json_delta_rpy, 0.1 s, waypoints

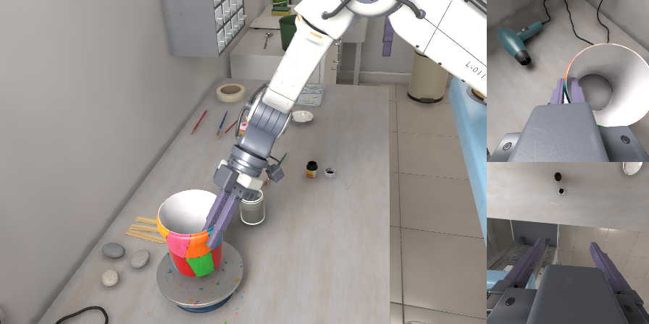R 504 -358 369, 0 0 -100, 0 -100 0, 80. L 786 171 190, 36 52 -77, 82 -57 0, 11. Camera 547 680 738, 25 -78 -57, -96 -26 -6

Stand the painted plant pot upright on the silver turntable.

{"right": {"position": {"x": -0.1, "y": 0.0, "z": 0.1}}, "left": {"position": {"x": 2.2, "y": 1.7, "z": -2.0}, "rotation": {"roll": 0.4, "pitch": -0.6, "yaw": 0.0}, "grip": 0.00}}
